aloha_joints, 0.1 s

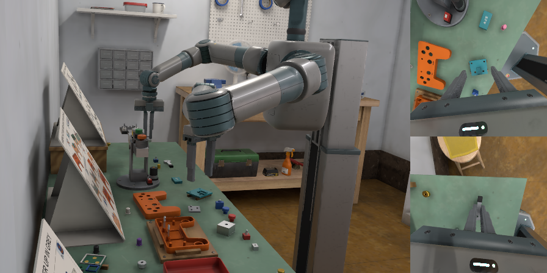R joints 100 60 -120 102 90 -68 126, 572 -416 53, 1 0 -100, -99 -10 -1, 11. L joints 76 46 -91 143 75 -91 -128, 373 186 73, 0 0 -100, -71 -70 0, 74. Torso joints 678. Base. Camera 478 1505 503, -8 -97 -22, -100 7 6
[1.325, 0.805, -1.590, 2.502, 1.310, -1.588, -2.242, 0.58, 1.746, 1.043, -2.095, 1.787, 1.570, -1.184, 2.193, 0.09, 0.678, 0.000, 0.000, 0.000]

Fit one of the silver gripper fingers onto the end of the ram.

[1.324, 0.806, -1.591, 2.501, 1.308, -1.587, -2.245, 0.58, 1.831, 0.977, -2.063, 1.796, 1.648, -1.268, 2.218, 0.00, 0.678, 0.000, 0.000, 0.000]
